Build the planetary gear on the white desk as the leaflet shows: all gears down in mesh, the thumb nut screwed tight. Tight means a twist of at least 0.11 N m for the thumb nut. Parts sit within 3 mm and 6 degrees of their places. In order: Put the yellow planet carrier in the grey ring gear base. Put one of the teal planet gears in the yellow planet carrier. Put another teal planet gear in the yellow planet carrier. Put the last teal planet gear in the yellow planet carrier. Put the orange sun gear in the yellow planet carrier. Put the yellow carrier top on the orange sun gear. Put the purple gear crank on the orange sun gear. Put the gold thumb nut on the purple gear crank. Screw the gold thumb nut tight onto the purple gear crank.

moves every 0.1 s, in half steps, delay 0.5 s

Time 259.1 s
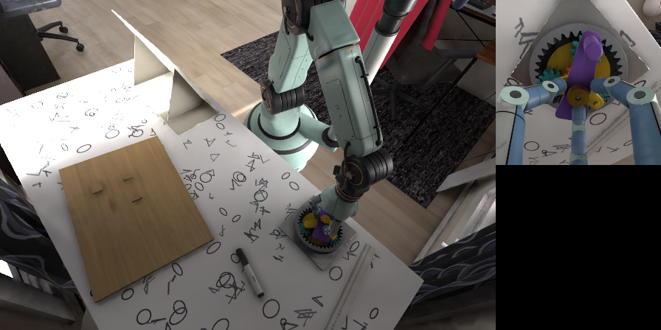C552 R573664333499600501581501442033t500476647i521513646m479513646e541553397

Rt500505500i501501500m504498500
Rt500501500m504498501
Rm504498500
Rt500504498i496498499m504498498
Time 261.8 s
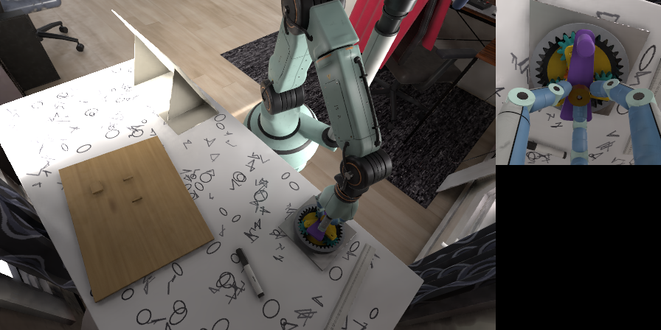C552 R573664333500600501536501407023t500482646i518514646m486511646e541553397

R500498500498578500500
R500498500498580500500
R500500500500580500500
R500500500500580500500
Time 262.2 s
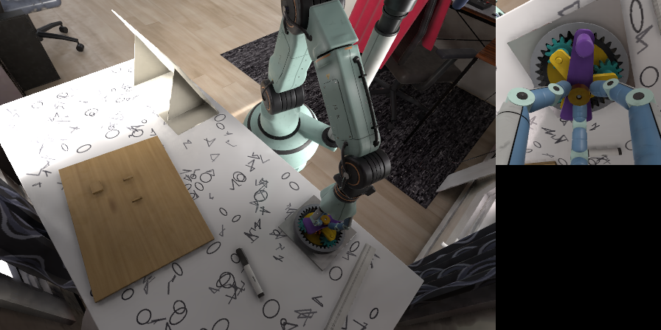C552 R572664333501600501476501403023t500482646i518513646m486510645e541553397

R500500500500580500500
R500500498500580500500
R500500498500580500500i489494495m505495497
R500498500500578500500
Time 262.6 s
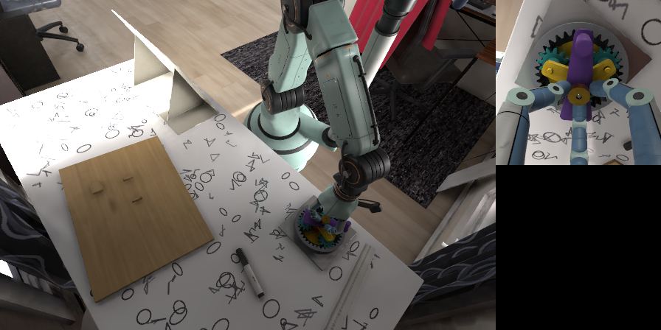C552 R573664333501600500426501433022t500482646i519513646m486510645e540553398

R500498502500580500500
R500500500500580502500t500510496i492495496m500492498
R500500500502568502500t500511496i491495496m500490498
R498500498502536500500t500512495i489495495m502492498
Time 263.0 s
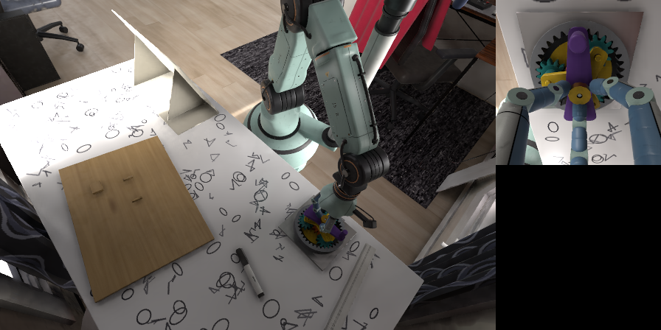C552 R573664334501600500401501486022t500481647i520512646m489509644e540553398

Rm504496498
R496500500500502500500
hold
hold
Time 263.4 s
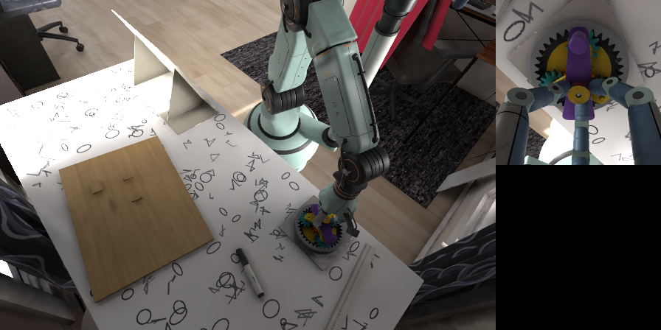C552 R573664334501600500410501544022t500481647i520512646m489510644e540553399

R500500500t500507497i493497497m502498499
Rt500501500i499499500m501500500
Rt500498500i501500500m498501500
Rt500496500i503501500m496501500
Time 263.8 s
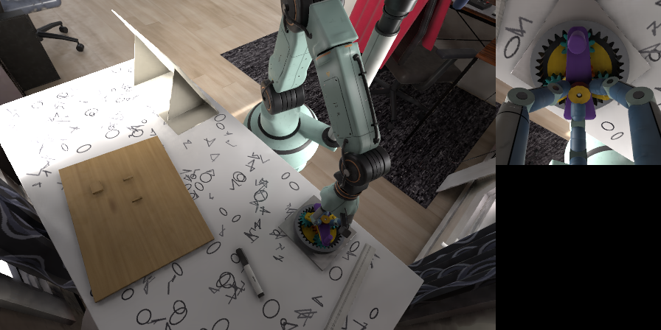C552 R573664334501600500419501558022t500481647i520512646m488507644e540553399

Ri504502500m496501500
Rt500498500i501501500
Rt500497500i498499500m496502501
Rm496503501
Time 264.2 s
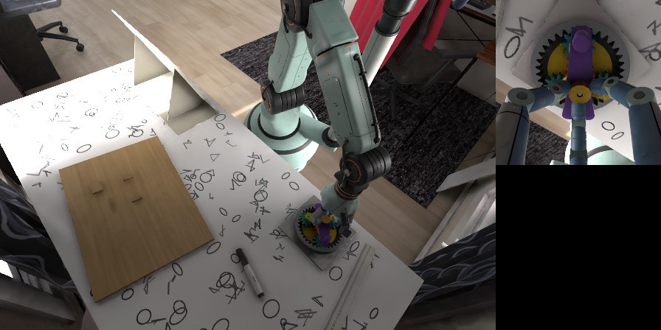C552 R574664334501600500419501558022t500481647i521512646m488507644e540553398

Rm496503501
Rm497502501
Rm498501501
hold
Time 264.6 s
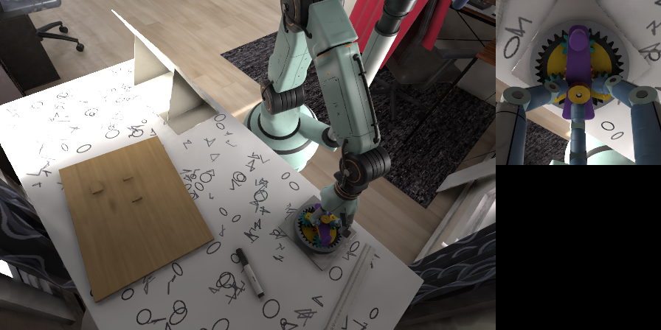C552 R573664334501600500419501558029t500477647i523513646m484509644e540553398

Rt500501500
R500500500500490500500
R498500498500466500500
R498500498500448500500
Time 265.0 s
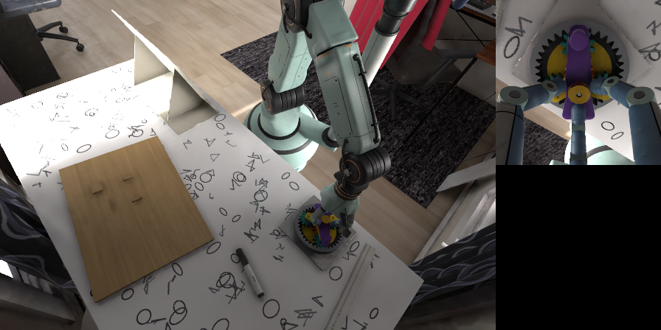C552 R573664334501600500419501558032t500475647i521512646m480512646e540553398

R500500498500440500500
R500500498500438500500i501500501
R500500498500438500500
R500500500500448498500
R502500500500472498500
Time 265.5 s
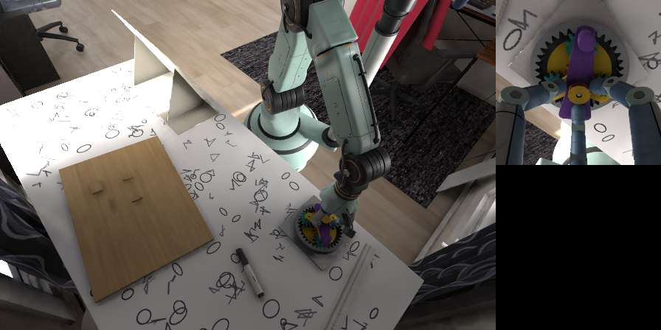C552 R573664334501600500410501544032t500476647i521512646m479512646e540553398

Ri499498499
hold
Ri499497499
hold
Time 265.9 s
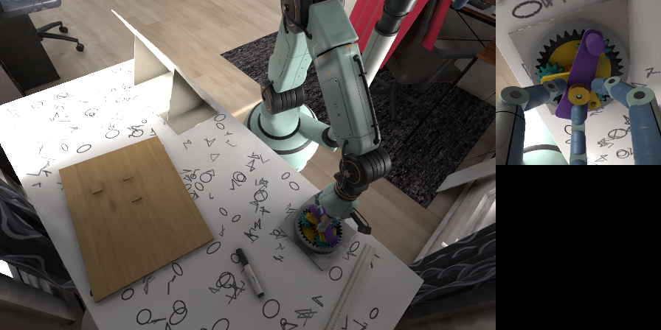C552 R573664334501600501400501500033t500476647i522514647m479512646e540553398

R498500500
Ri498498499
R500500500
Ri498499499
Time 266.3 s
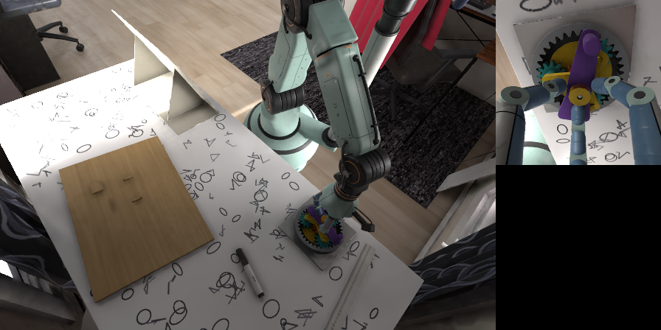C552 R573664333501600501400501492033t500476647i522513647m479512646e540553398

hold
Rt500506500i499500500m503498501
hold
Rt500506500m504498500
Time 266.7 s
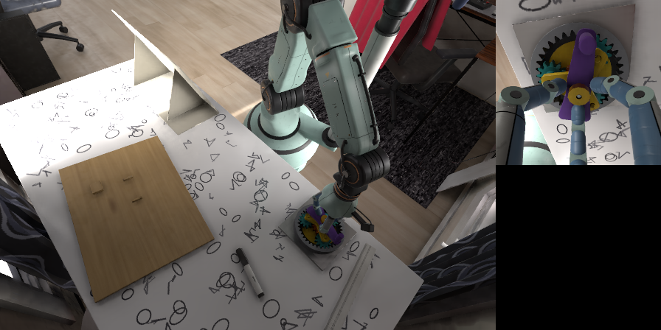C552 R573664333501600501400502493033t500476647i522512647m479512646e540553398

Rt500506500m505497500
Rt500501500m505497500
Rt500500499m505497500
Rt500505498i496498499m503498498
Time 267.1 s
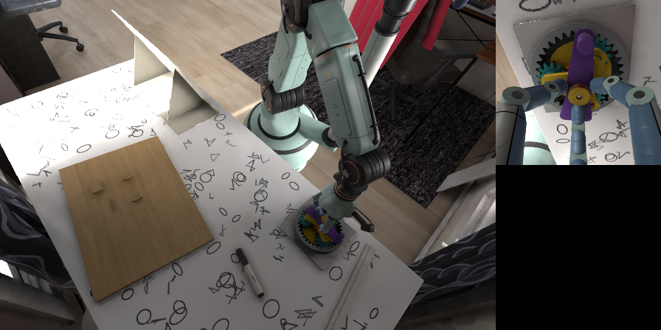C552 R573664333501600501400501493030t500479647i522512647m480511647e540553398

Rt500509497i492495497m507496496
Rt500512496i488493495m511494494
Rt500510496i491494496m509495495
Rt500510495i490493495m509494495
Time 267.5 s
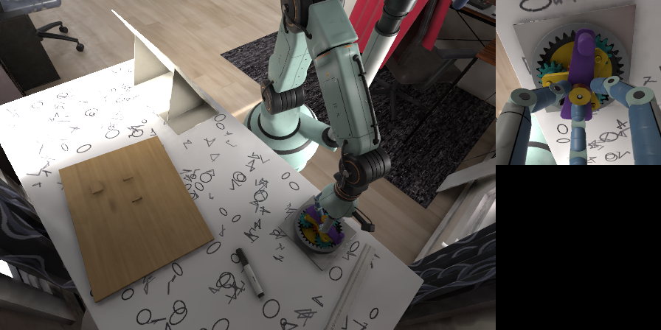C552 R573664334501600501400501493025t500482648i522513647m484509647e540553398

R500500500t500509496i492493496m508495496
Rt500510495i490493495m509494495
Rt500509496i492493496m508495496
hold
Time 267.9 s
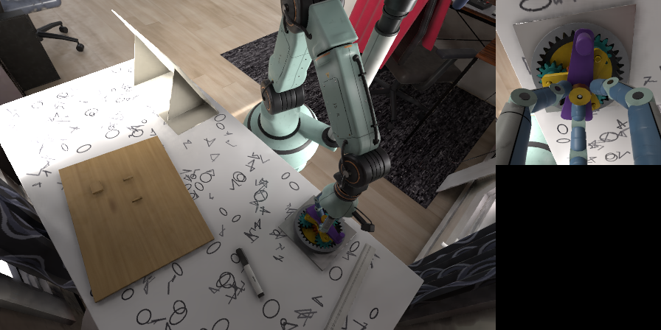C552 R573664334501600501400501493022t500483647i520513647m486509647e540553398

hold
hold
hold
hold
hold
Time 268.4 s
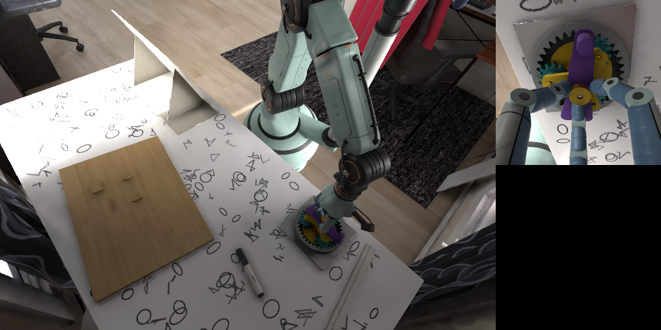C552 R573664334502600500400502493022t500483647i520513647m486509646e540553398

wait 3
R500500500500502500500
R500500500500510500500
R500500500500518500500
R500500498500522500500
R500500498500522500500
R500500500500520500500t500510496i490493495m508493495
R500500500500520500500t500511495i489492494m509492494
R500500498500520500500t500512495i488491494m510492494
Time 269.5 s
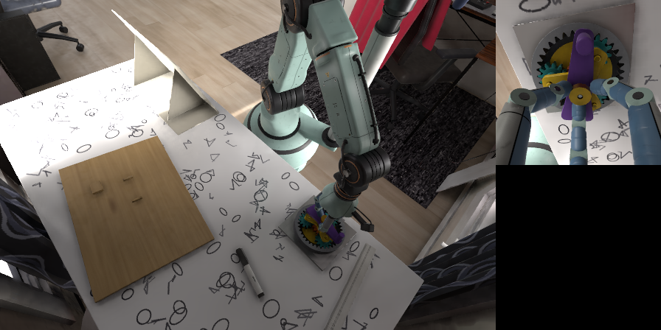C552 R573664334502600500400502496023t500483647i520513647m486509646e540553398

R500500500500520500500
R500500500500522500500
R500500500500522502500
R500500498500520502500
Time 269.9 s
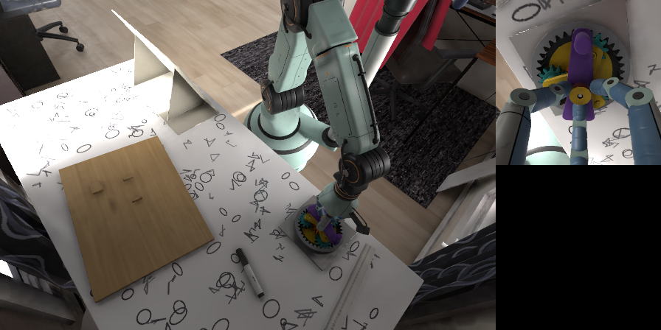C552 R573664334502600500401502512022t500483647i520513647m487510646e540553398

R500500500500520500500
R500500500500522500500
R500500500502522500500
R500500500500494500500
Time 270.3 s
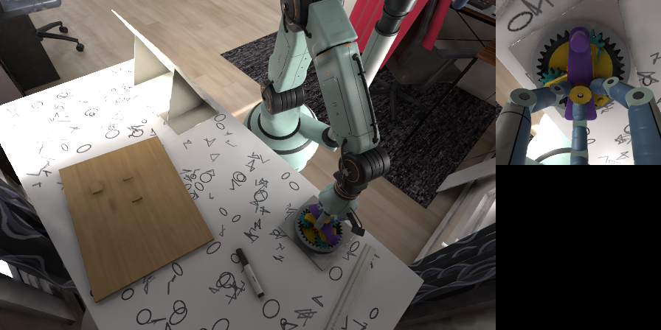C552 R573664334502600500404502527021t500483647i521513647m489509645e540553399

hold
hold
hold
hold
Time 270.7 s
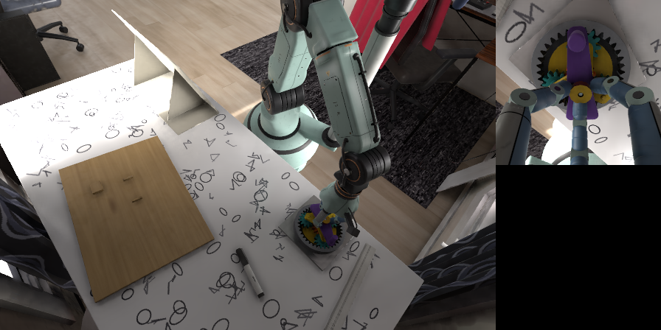C552 R574664334501600500409501542021t500483647i521512647m490509645e540553399

Rt500507497i492495496m505496497
Rt500501500i499499500m501499500
Rt500498500i502501500m498501500
Rt500496500i504502500m497502500
